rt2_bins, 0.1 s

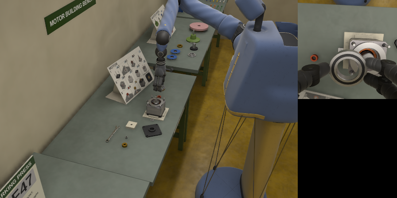R 590 -131 185, 0 -1 -100, 20 98 -1, 60, tips 0 -42 170, 15 41 172, -15 40 172. Base. Camera 417 1676 1319, 11 -82 -56, -99 -14 0

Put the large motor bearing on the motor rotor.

0 132 139 126 128 128 128 180 128 128 128 128 128 128 128 128 128 128 128 128
